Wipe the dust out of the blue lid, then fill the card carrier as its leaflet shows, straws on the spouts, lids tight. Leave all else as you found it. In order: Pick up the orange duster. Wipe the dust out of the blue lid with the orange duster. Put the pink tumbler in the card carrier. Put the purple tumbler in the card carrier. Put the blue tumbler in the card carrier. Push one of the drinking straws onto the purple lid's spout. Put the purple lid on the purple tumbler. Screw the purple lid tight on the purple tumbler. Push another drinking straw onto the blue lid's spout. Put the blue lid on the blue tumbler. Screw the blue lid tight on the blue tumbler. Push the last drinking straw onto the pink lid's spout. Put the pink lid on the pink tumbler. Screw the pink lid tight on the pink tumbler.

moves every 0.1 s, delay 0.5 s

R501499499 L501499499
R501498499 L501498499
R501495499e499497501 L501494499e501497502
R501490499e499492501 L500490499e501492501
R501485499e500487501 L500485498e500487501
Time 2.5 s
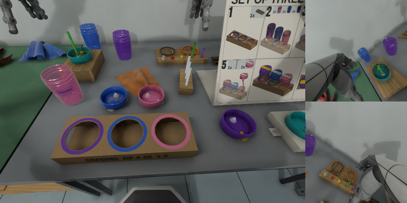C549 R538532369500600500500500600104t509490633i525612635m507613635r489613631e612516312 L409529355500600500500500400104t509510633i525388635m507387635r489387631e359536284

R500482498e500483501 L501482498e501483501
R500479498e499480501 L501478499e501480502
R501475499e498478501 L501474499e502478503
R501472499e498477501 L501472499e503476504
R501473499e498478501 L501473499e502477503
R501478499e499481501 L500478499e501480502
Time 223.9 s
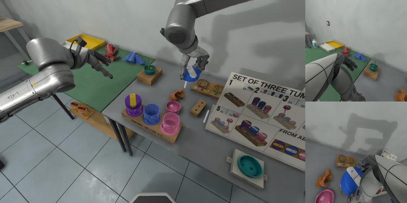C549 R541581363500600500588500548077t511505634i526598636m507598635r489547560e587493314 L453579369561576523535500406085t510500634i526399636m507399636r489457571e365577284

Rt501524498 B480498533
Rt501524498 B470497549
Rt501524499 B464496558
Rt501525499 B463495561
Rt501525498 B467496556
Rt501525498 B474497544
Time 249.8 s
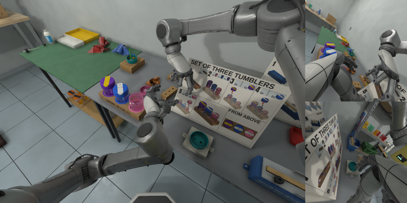C549 R532596360500600499550499414093t510497634i526606636m507606636r489544571e574521328 L515594343567530568571500430086t510500633i526398635m507398635r489456571e432633277

Lt500498500i500501500 B500500500
L499499501500502502500t501495500i500504500m500504500
L500499503500505505500t501492500i500508500m500508500
L495500509499509509500t502490500i500510500m500510500
L490501514498512511500t502489500i500511500m500511500
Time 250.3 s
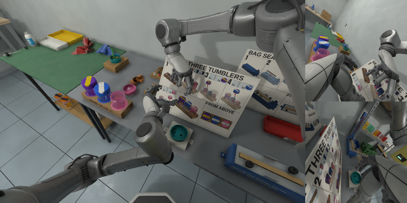C549 R531596360500600499550499414093t510497634i526606636m507606636r490544571e574521329 L514594344567530568571500430086t510500633i526398635m507398635r489456571e431633277

L488500516498514513500t502489501i500511500m500511500e463479523
L489500515499514513500t502489501i500511500m500511500e462475524
L490500515499514513500t502490500i500511500m500511500
L491500515498514513500t501491500i500511500m500511500
L490500515498514514500t501491500i500511500m500511500
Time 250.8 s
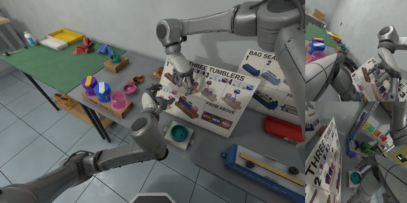C549 R532596360500600499550499414093t510497634i526606636m507606636r490544571e575521328 L513595347571538559562506422064t512489633i526409635m507408635r489456571e425629282

L490500515498515514500t501491500i500511500m500511500
L491500516498515513500t502490500i500505500m500505500e469462521
L491500516498514513500t501497500i500505500m500505500e472460520
L491500516499514513500t500497500m500503500e476459518
L491500515499514514500i499502500m500501500
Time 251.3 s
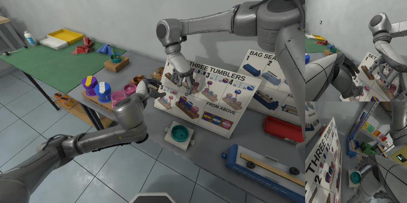C549 R532596360500600499550499414093t510497634i526606636m507606636r490544571e576521328 L508597355572557539538516409031t515474634i526427635m507426635r489456571e407615293

L492500515498514514500t501489497i499505498m500505498r500500498
L492500516498514513500t500498500i500501500m500501500r500501500
L492500516498514513500t500497499i500502499m500502499
L492501516498514514500t500493498i499504499m500504499r500500498
L493500515499514514500t500501500i500499500m500500501r500500501
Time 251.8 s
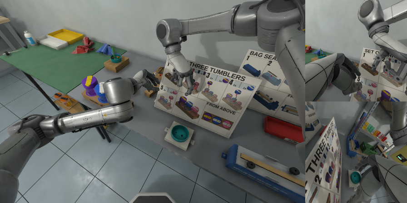C549 R532596360500600499550499414093t510497634i526606636m507606636r490544571e576521328 L504599363564575520508519402015t516466634i526435635m507434635r489456571e394595302

L493500515499514513500t499504501m500498501
L493500515498514513500t499506502r500500502
L493501515498514513500
L494503514499514513500i500499501
L495507513499512512500
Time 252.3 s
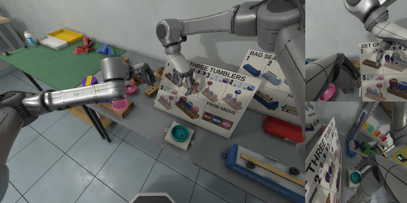C549 R533596360500600499550499414093t510497634i526606636m507606636r490544571e576521328 L499600371546589503479514403002t517457632i525439634m507439634r489457570e389575310

L500518510499509509500e515490511
L504531507499506506500
L508542504
L510547502
L509540500
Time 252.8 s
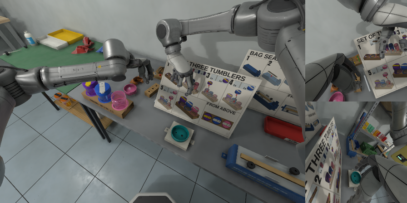C549 R532596360500600499550499414093t510497634i526606636m507606636r489544571e576521328 L495603378524597491453503412012t516464634i525435636m507435635r489457571e392559317

L506528499
L503514498
hold
hold
hold
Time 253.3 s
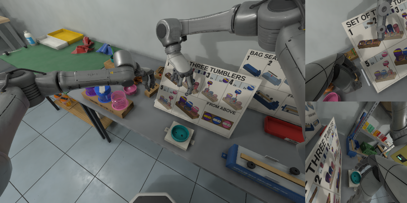C549 R532596360500600499550499414093t510497634i526606636m507606636r490544571e576521327 L498621381518598488448499414012t516464634i525435636m507435635r489457572e398565319

L504505501
L508512503
L511518504
L513521504501500500500e518512504
L513521504
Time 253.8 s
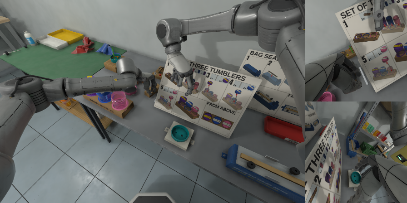C549 R532596360500600499550499414093t510497634i526606636m507606636r490544571e576521328 L499627381518598489449500414012t516464634i525435636m507435635r489457572e400571318

L512519503
L508515501
L503510500
L500506500
L500504499
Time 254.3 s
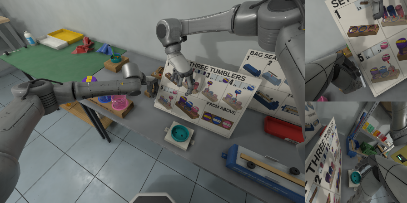C549 R532596360500600499550499414093t510497634i526606636m507606636r489544571e576521327 L504636383518598489449500414012t516464634i525435636m507435635r489457572e407576319

L500503499
hold
hold
L497503495
L494503490
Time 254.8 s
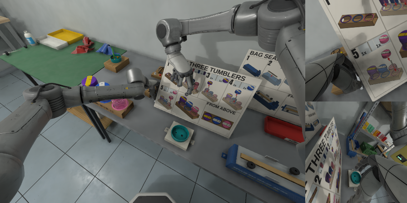C549 R532596360500600499550499414093t510497634i526606636m507606636r489544571e576521328 L506642384518598489449500414012t516463634i525435636m507435635r489457572e410580319

L491502487
L490502485t499505502
L489501483t499507502
L489501483500500501500t498508502
L489501484t499504501
L490499485t500499500
